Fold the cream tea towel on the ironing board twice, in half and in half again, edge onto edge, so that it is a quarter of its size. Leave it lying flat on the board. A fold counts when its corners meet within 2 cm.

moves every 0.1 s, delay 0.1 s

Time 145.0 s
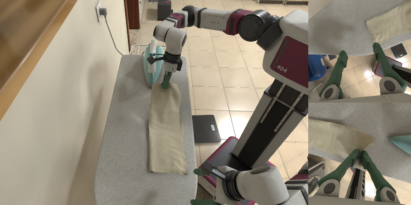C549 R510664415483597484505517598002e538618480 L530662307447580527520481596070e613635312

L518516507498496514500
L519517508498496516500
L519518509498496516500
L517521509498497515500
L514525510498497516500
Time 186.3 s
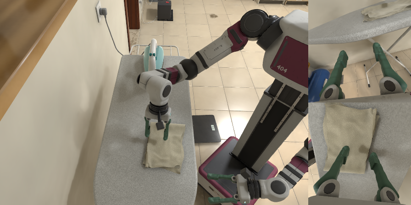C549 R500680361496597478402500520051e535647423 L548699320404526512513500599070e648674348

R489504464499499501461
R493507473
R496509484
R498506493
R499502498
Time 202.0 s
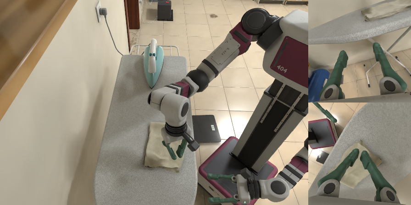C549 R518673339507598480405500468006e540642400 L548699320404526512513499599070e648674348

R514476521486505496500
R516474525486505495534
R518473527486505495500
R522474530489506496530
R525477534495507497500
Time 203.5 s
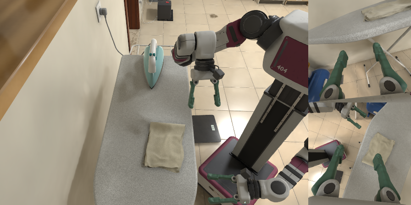C549 R543647373506586449400502492080e532643441 L548699320404526512513499599070e648674348

hold
hold
hold
hold
hold
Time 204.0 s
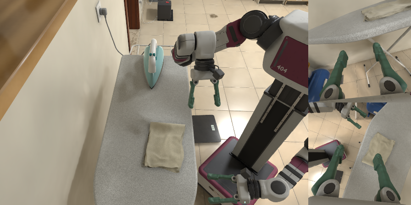C549 R543647373506586449400502492080e532643441 L548699320404526512513499599070e648674348

hold
hold
hold
hold
hold
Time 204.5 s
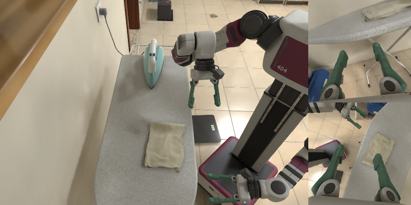C549 R543647373506586449400502492080e532643441 L548699320404526512513499599070e648674348

done
